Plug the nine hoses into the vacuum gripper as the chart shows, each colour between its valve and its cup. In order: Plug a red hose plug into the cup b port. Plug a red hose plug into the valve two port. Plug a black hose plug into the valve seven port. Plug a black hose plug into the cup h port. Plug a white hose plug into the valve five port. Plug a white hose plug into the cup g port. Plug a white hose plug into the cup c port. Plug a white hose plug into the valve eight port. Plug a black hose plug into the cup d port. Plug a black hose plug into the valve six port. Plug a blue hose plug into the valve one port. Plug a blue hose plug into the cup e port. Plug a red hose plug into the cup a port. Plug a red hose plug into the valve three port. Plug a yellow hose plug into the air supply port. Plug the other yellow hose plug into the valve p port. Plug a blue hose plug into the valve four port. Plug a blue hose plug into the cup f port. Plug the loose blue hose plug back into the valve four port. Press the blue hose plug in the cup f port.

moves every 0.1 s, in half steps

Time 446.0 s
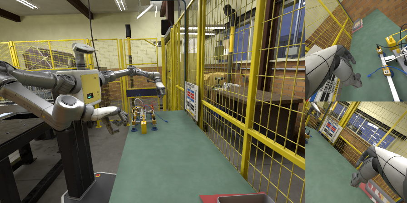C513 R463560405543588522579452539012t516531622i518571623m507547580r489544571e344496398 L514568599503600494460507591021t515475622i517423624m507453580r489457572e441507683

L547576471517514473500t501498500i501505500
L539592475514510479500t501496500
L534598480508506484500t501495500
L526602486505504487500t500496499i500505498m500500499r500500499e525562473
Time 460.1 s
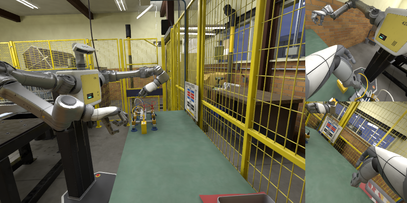C513 R463560405543588522579452539012t516531622i518571623m507547580r489544571e344496399 L473552550439570538547494588022t515476622i517423623m507453580r489457571e478510630

L499494456t501496500
L497498487t500497500i500504500
Lt500496500i500504500
hold
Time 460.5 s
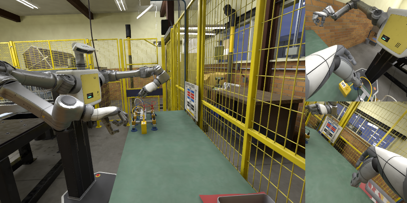C513 R463560405543588522579452539012t516531622i518571623m507547580r489544571e344495398 L473552546439570537547494588015t516472622i518428624m507453580r489457571e479510625

Li500503499
Lt500494499i501507498m500500497r500500498
Lt500499500i500501500m499500500r500500501 B499504505
Li500498501m500500501r500500501 B498515519
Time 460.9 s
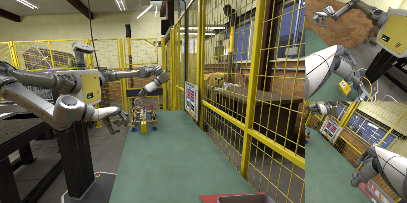C513 R464561406543588523578452540012t516531622i518571623m507547580r489544571e345495399 L473552547439570537546494588010t517468622i518432623m507453579r489457571e479510626

B495527536
L501500519498500501500 B494534545
L501500519 B494531541
B497520525
